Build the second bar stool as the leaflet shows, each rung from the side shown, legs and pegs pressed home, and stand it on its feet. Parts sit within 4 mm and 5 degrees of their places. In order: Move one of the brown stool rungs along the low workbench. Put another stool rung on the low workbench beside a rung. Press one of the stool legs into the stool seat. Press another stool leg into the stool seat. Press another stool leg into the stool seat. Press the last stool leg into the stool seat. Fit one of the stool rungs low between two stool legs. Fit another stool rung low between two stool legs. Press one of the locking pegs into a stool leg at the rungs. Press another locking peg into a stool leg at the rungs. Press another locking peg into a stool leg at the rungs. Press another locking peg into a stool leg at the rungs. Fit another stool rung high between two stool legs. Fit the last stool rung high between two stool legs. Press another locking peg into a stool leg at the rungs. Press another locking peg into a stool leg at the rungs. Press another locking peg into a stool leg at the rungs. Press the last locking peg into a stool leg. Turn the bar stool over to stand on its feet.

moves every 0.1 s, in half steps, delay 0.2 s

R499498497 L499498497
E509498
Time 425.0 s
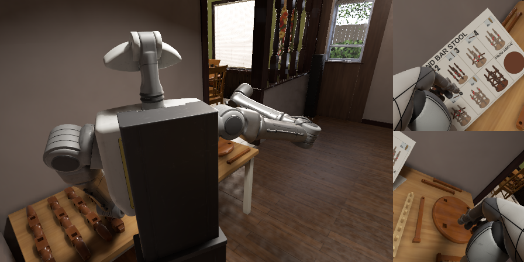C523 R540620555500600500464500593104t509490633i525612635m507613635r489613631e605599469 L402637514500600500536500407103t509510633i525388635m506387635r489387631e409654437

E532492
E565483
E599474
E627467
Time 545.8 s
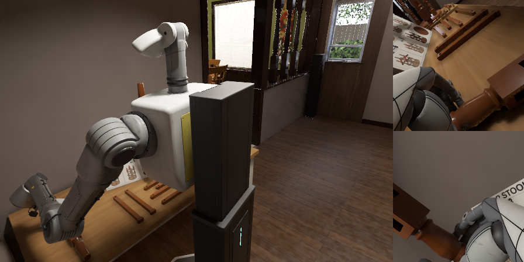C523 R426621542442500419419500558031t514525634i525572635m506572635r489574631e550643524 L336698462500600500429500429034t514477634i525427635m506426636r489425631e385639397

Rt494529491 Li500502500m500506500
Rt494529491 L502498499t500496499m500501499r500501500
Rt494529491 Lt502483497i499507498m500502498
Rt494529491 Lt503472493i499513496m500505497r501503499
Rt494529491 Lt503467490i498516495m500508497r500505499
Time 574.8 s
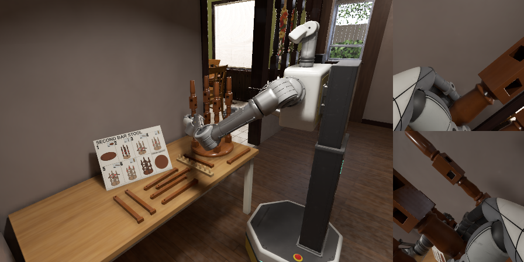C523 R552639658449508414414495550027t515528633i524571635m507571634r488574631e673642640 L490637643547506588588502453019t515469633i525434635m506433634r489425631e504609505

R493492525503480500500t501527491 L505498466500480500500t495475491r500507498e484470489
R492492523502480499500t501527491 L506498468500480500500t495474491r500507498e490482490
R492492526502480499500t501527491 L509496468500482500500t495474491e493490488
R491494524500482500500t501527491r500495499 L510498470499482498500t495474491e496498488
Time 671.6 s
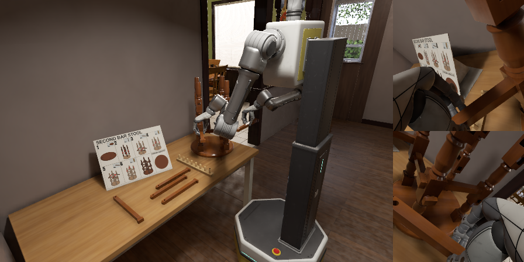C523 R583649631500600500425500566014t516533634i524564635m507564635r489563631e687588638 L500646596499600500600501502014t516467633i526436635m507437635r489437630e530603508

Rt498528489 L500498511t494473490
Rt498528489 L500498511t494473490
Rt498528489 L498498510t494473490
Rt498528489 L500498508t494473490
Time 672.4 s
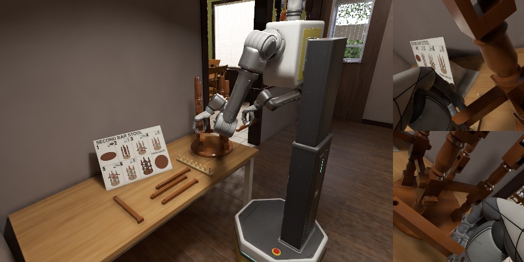C523 R583649631500600500425500566014t516533634i524564635m507564635r489563631e687588638 L499646601499600500600501502014t516467633i526436635m507437635r489437630e530603513

Rt498528489 L500496511t494473490
Rt498528489 L500496511t494473490i498514494
Rt498528489i499485494 L501496513t494473490
Rt498528489 L501496513t494473490
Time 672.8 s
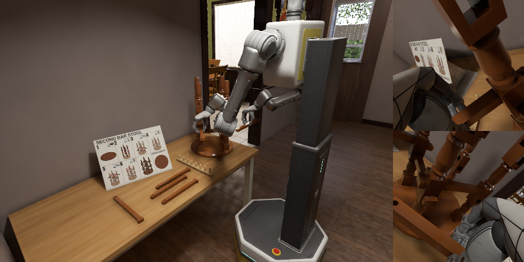C523 R583649631500600500425500566014t516533634i524564635m507564635r489563631e687588638 L499646603499600500600501502014t516467634i525436635m507437635r489437630e530603515

Rt498528489i498485494 L501496513t494473490
Rt498528489m499493497 L500496511t494473490
Rt498528489 L498496513t494473490
Rt498528489 L498496513t494473490
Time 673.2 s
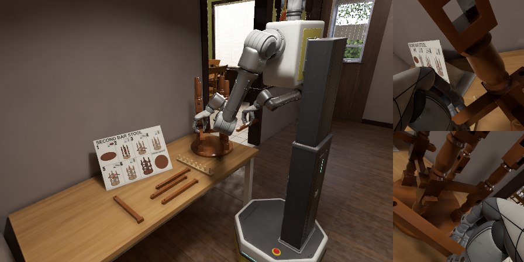C523 R583649631500600500425500566014t516533634i525564635m507564635r489563631e687588638 L499646605499600500600501502014t516467634i525436635m507437635r489437630e530603517

Rt498528489 L500498511t494473490e491496514
Rt498528489 L500498511t494473490
Rt498528489 L498498510t494473490
Rt498528489 L500498506t494473490
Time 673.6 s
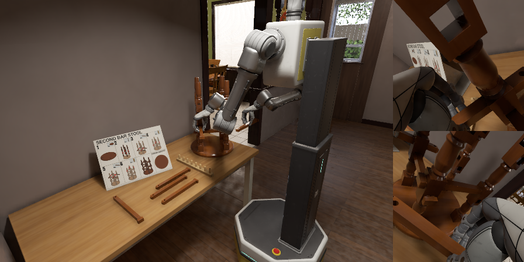C523 R583649631500600500425500566014t516534634i525564635m506564635r489563631e687589638 L499647608498600500600502502014t516467634i525436635m507437635r489437630e529602520

Rt498528489 Lt494473490
Rt498528489 L499496499t494473490
Rt498528489 Lt494473490
Rt498528489 Lt494473490
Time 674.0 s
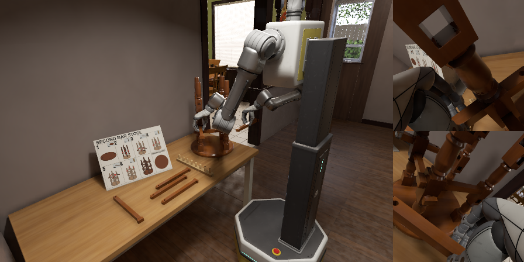C523 R583649631500600500425500566014t516534634i525564635m506564635r489563631e687589638 L499647609499600500600501502014t516467634i525436635m507437635r489437630e529602521

Rt498528489 Lt494473490
Rt498528489 Lt496482494i498509497m499505498r500502499
Rt497528489 Lt499496499i500502499m500501499r500501500
Rt497528489 Lt500501500i500499500m500499500r500499500
Rt497528489
Rt497528489 Li500499500m500499500r500499500
Rt497528489 Lt500500499i500499500m500499500r500498500
Rt497528489 Lt500503500i500496500m500496500r500496500
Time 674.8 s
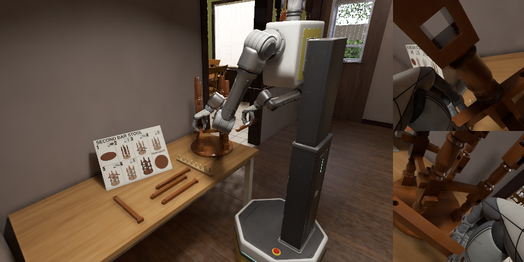C523 R583649631500600500425500566014t516534634i525564635m506564635r489563631e687589638 L499646609498600500600501502018t515470634i526435635m507435635r489436631e529602521

Rt497528489 Lt499507500i500491500m500491500r500491500
Rt497528489 Lt498509500i500489500m500488500r500489500
Rt497528489 Lt498509500i499489500m500488500r500489501
Rt497528489 Lt499505500i499493500r500491501
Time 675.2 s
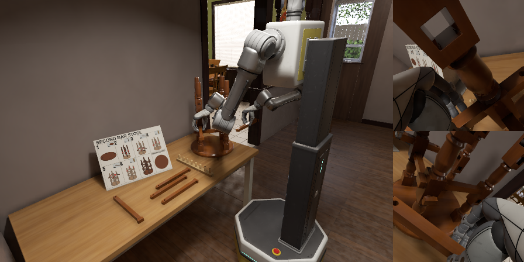C523 R583649631500600500425500566014t516534634i525564635m506564635r489563631e687589638 L499646609498600500600502502028t515474634i526429635m507429635r489430631e529602521

Rt497528489 Lt500501500
Rt497528489
Rt497528489
Rt497528489
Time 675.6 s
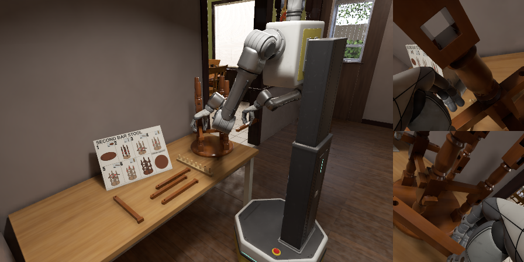C523 R583649631500600500425500566014t516534634i525564635m506564635r489563631e687589638 L499646609499600500600501502043t514479634i525420635m507419635r489419632e529602521

Rt497528489
Rt497528489 L502500493
Rt497528489 L503500477
Rt497528489 L505500456501498499500
Rt497528489 L506500434503498500500
Rt497528489 L507500418503498500500
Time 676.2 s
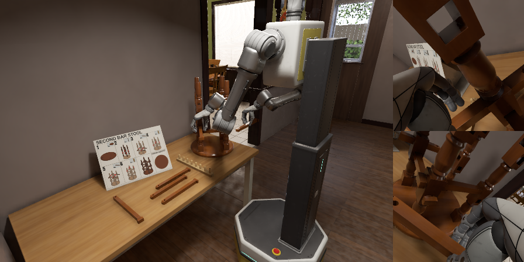C523 R583649631500600500425500566014t516534634i525564635m506564635r489563631e687589638 L499647604499600501600501503043t514479634i525420635m507419635r489419632e530603517

Rt497528489 L508500404503496500500e506502408
Rt497528489 L506500397503496500500e508498398
Rt497528489 L505504393503496500500e512494394
Rt497528489 L510508401e517492403
